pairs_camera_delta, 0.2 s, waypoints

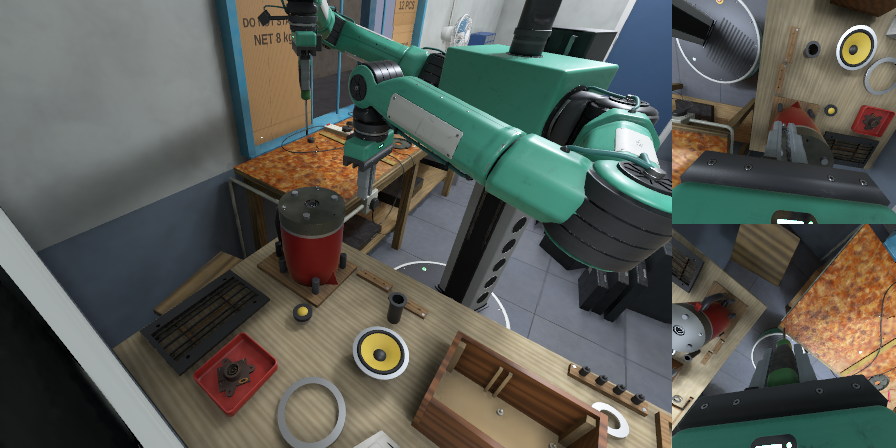R -85 -377 815, -4 79 61, -22 -60 77, 29. L 61 -70 640, -3 79 61, -58 48 -66, 8. Base. Camera 602, 4 -79 -61

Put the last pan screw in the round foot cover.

R: position x=+0 y=+0 z=+0 grip=-29 | L: position x=-23 y=+2 z=-7 rotation rx=+1.0 ry=-17.2 rz=-12.8 grip=-8 | base forward=+0 left=+0 turn_left=+0.0
